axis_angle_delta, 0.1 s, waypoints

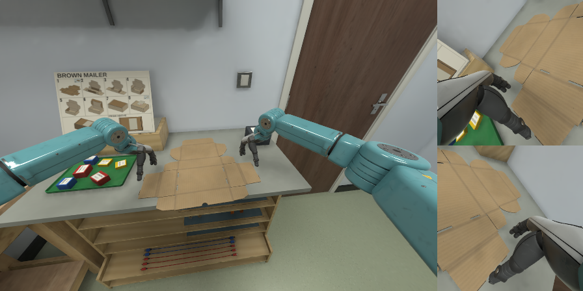R 657 -212 938, -16 -5 -99, 94 30 -17, 95, tips 16 -8 124, 21 102 125, 4 102 125. L 638 222 938, -17 4 -98, -96 21 17, 95, tips 15 8 124, 21 -102 125, 4 -102 125. Base. Head -7 34. Camera 167 -11 1351, 82 -11 -56, -13 -99 0

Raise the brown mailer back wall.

right position: 0.0 -0.1 -2.3; gripper: 9.5; thumb: -0.1 0.0 0.0; index: 0.0 0.1 0.0; middle: 0.0 0.1 0.0
left position: 0.0 -0.2 -2.4; rotation: -0.86 0.16 0.49 0.5; thumb: 0.0 -0.1 0.0; index: 0.0 0.1 0.0; middle: 0.0 0.0 0.0
base: 0.0 0.0 0.0
head: 0.6 0.0
